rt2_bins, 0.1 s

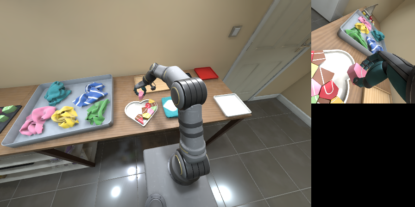R 519 160 152, 1 0 -100, 26 97 0, 29, tips 13 17 104, 18 58 105, 3 60 105. Base. Head -10 52. Camera 14 146 678, 61 -11 -79, -17 -98 0

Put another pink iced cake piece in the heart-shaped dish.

0 127 128 115 129 128 133 211 128 128 128 128 128 128 128 128 128 128 128 128 128 128
